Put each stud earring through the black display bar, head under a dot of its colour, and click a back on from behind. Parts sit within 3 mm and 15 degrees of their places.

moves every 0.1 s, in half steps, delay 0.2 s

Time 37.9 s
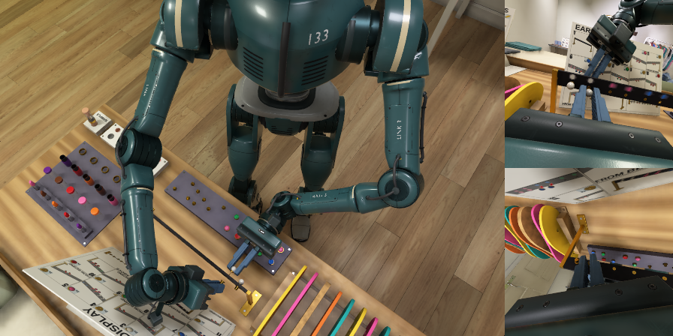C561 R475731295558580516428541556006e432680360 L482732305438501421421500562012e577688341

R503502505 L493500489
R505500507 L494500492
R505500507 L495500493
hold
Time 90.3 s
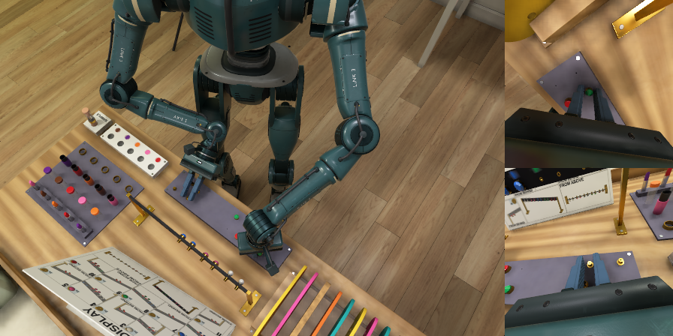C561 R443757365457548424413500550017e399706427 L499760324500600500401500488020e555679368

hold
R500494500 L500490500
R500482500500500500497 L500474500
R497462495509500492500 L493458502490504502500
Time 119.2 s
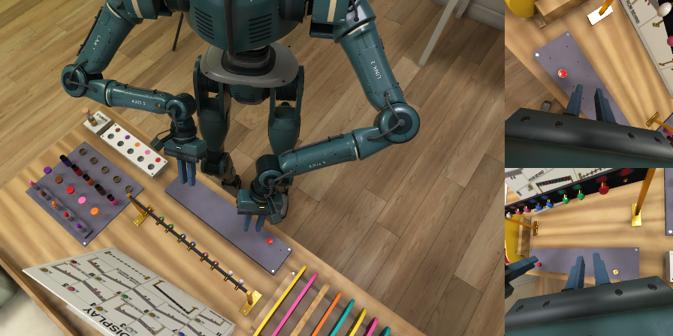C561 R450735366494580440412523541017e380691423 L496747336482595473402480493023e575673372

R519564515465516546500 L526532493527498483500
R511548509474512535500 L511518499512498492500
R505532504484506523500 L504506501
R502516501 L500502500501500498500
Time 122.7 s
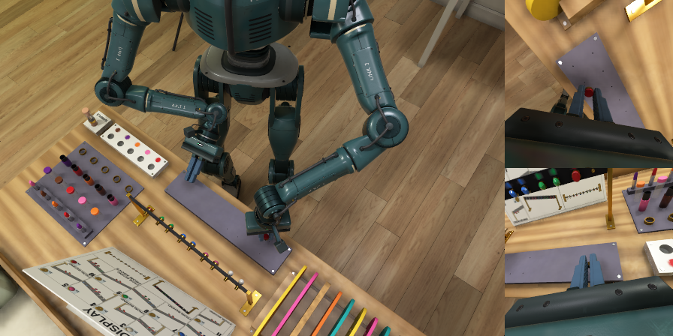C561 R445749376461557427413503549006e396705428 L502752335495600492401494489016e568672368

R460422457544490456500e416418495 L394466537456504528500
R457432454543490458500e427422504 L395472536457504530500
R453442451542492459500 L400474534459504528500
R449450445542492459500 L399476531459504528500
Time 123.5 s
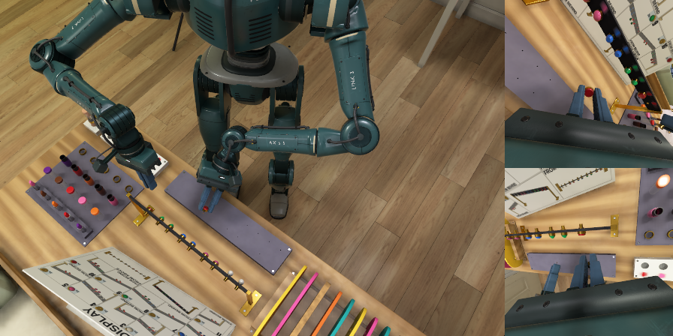C561 R426720356518595476417528548006e367675426 L459738349457567440412454511016e558685373

R462516455537492461500 L405484520458504525500
R471530469534492466500 L412486516460504524500e424530536
R481534482529494472500 L417490509456504528500e420524538
R494534492520496482500 L425492503456504528500e420516538
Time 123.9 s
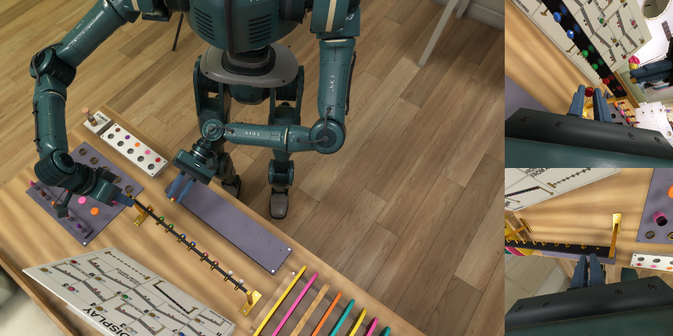C561 R415721344551586508425539554006e373674413 L435733355444532424425442532016e538698383

R498522499509498492500 L441496496464504522500e432508529
R499508502 L462496489476502514500
L484500492
L495500496497500500500
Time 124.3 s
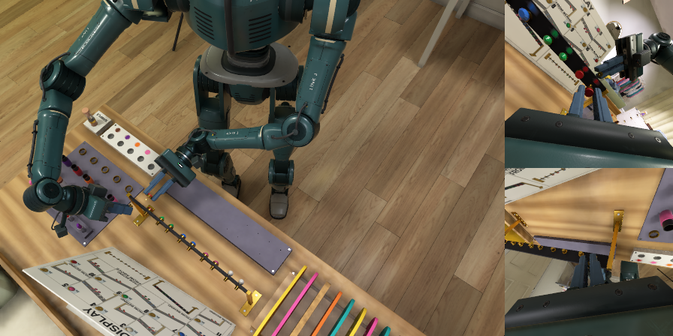C561 R414725343558580516428541556006e378675408 L423732355439503421435441548016e526700389

hold
hold
hold
L501500498
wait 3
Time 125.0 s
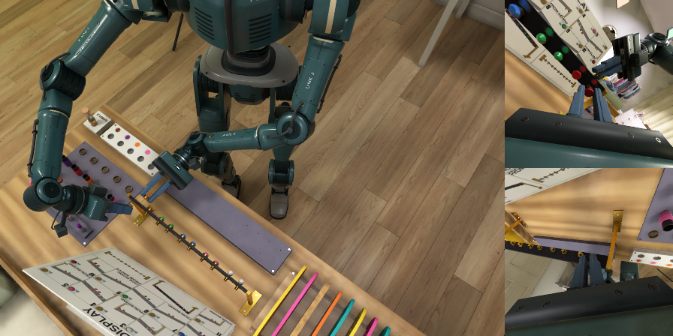C561 R414725343558580516428541556006e378675409 L422732354439500421436441549016e523700390

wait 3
R500512500 L498500496
R500524500 L495500493
R502528501 L494500492
R502526501 L495500493
R502520501 L495500493
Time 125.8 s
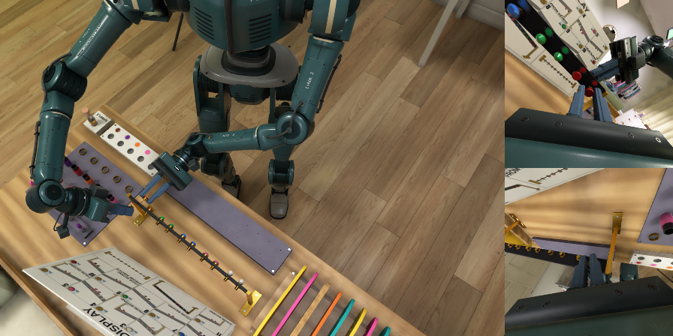C561 R414729343558580516428541556006e379677408 L421732353439500421436441549016e522699390

R503512503 L494500492
R505504504 L493500489
R503500505 L493500489
R503500505 L495500491
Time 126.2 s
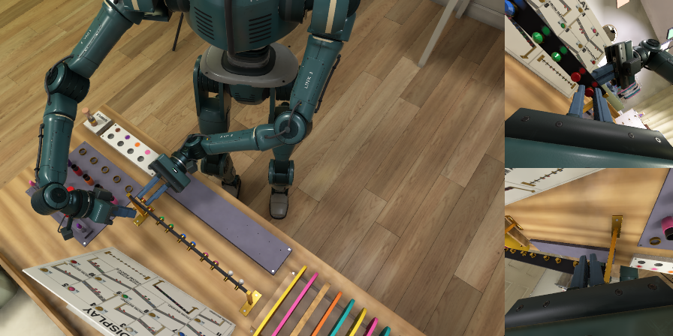C561 R414732343558580516428541556006e379678409 L420732352438500421436441550016e521699390

R505500507 L496500492
hold
hold
hold
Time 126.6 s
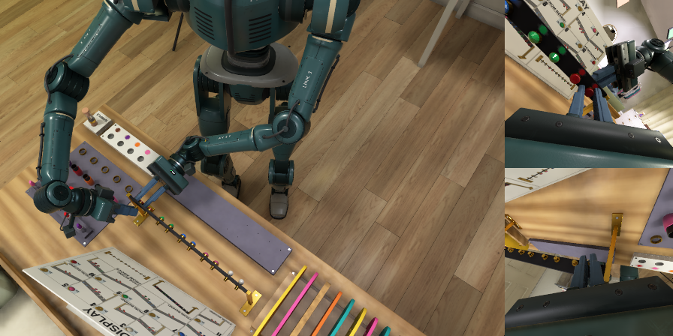C561 R415732345557580516428541556006e379678410 L419732350438500421436441550016e520698390

R502500501 L498500496
R505500504
R503502505
R503502505
hold
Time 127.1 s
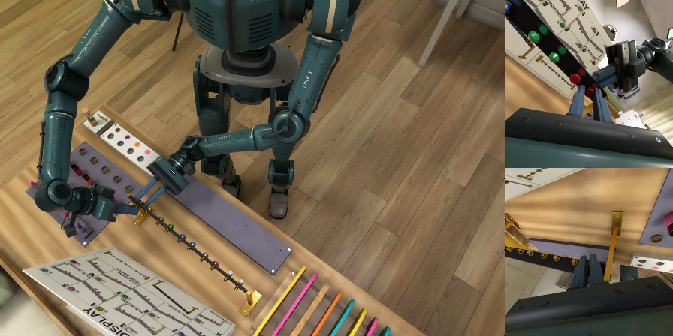C561 R416732345557580516428541556006e378678411 L419732350439500421436441550016e520698390

hold
hold
R503500503501498498514 L498500496500500500514
R503500503501498498511 L498500496500500500505
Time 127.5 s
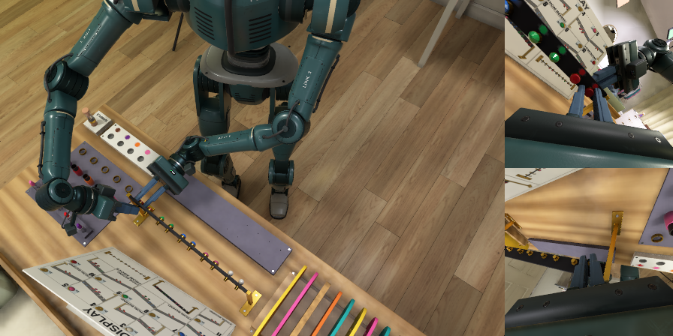C561 R416732345557580515428541556006e378678411 L419732350439500421436441550016e520699390

R502500501500500500500
L494496501500500500500
hold
hold
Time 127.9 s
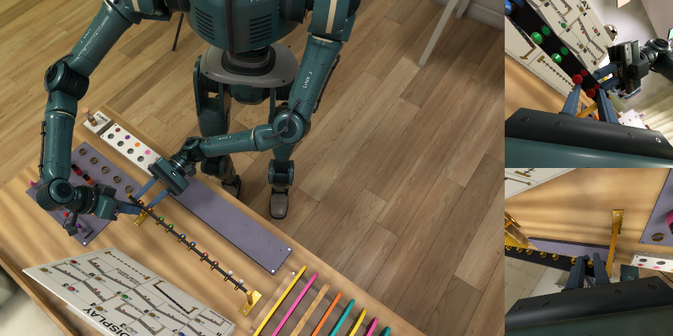C561 R416732346558580516428541556017e378679411 L419732350439500421436441549030e520699390

hold
hold
R495498496 L506500505
R488490490 L518500522
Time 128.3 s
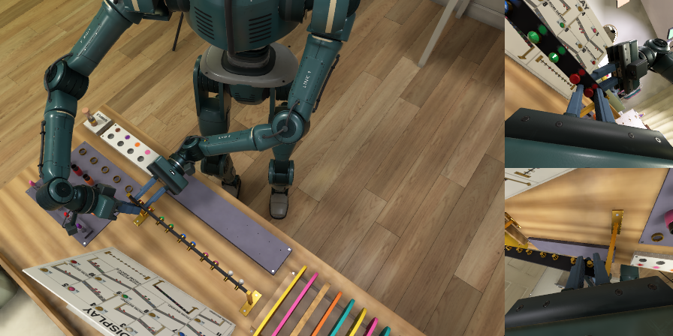C561 R416732346558580516428541556017e378679411 L418732350439500421436441550022e520698390

R479476491 L529500537
R473458498 L535498542
R470448509 L535494539
R471444513 L535492536
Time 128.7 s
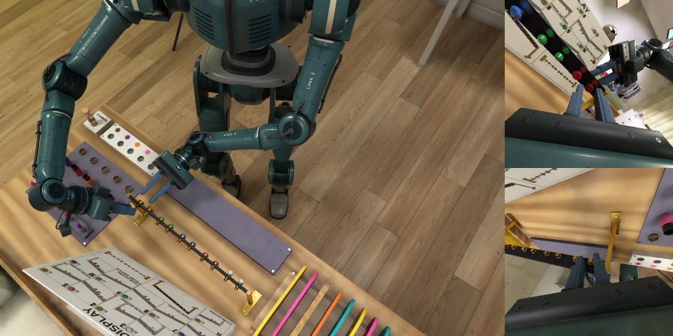C561 R412727345558580516428541556017e377676411 L424732357439501421436441549021e526701390

R476442517 L536490535
R478442521 L536488535e532504495
R479450519 L533488530
R483462514 L523490522
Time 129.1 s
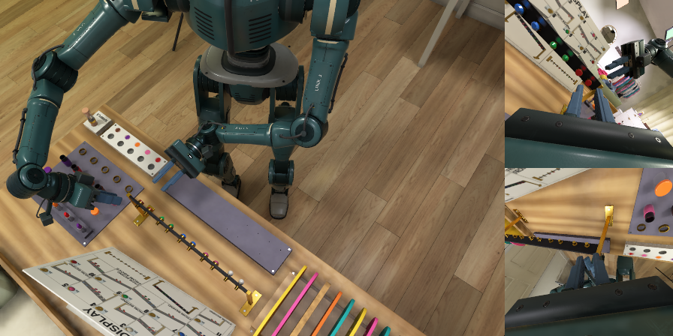C561 R407715348557580516428541556017e371672415 L432729364439501421436441549021e533703390

R491476508 L515496513
hold
R500498500 L502500501
hold
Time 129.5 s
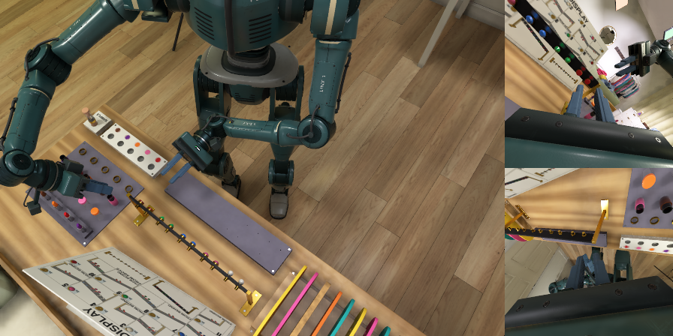C561 R404709350558580516428541556017e369670416 L436728368439501421436441549021e537703389

R500500500
hold
R500500500500500500527 L498500499500500500523
hold
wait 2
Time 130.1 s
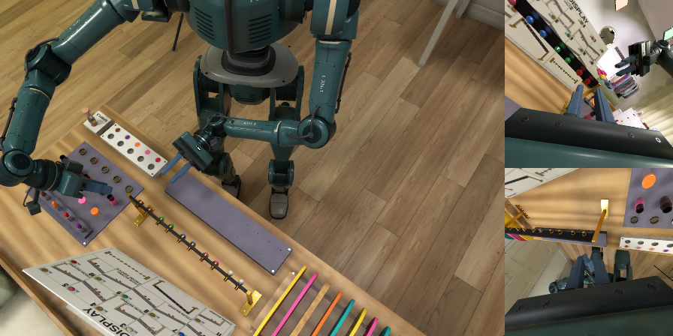C561 R404709350558580516428541556020e369670416 L435728368439500421436441549021e537703389

hold
hold
hold
hold
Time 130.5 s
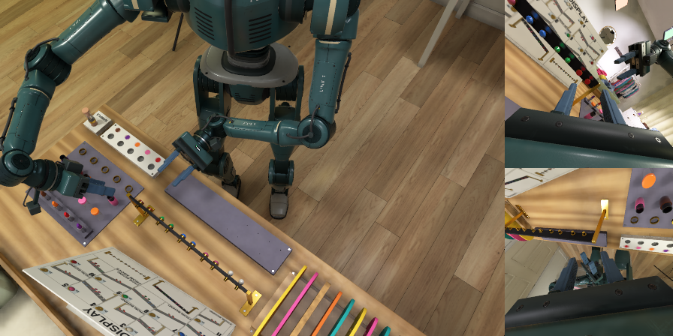C561 R404709350558580516428541556044e369670416 L435728367439500421436441549044e537703389

hold
hold
hold
hold
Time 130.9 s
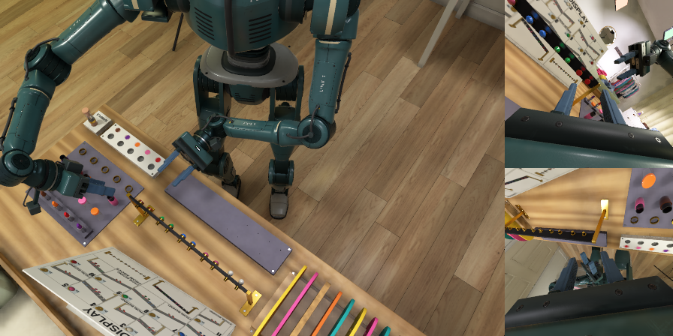C561 R404709350558580516428541556044e369670416 L435728367439500421436441549044e537703389

hold
hold
hold
hold
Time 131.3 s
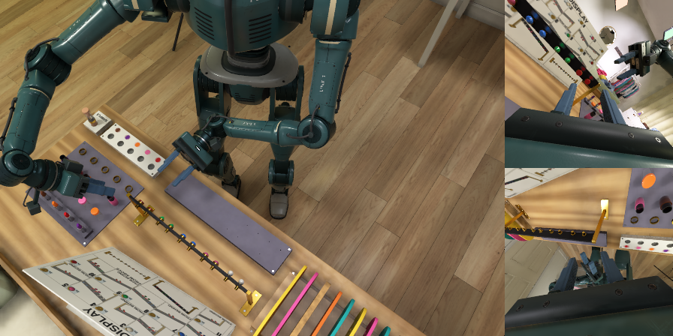C561 R404709350558580516428541556044e369670416 L435728367439500421436441549044e537703389

done
